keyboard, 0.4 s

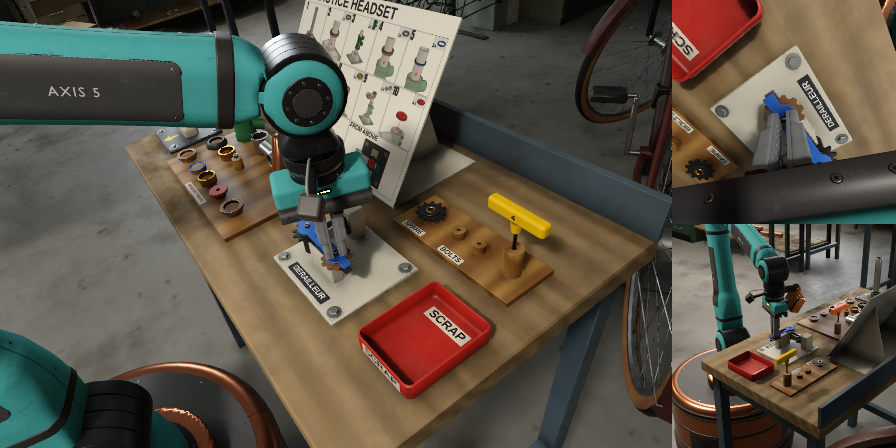R -65 408 444, 1 100 0, -98 1 -21, 7. Camera 1291, -10 64 76, 99 15 0

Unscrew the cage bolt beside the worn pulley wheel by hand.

> f1 s1 q48 x7
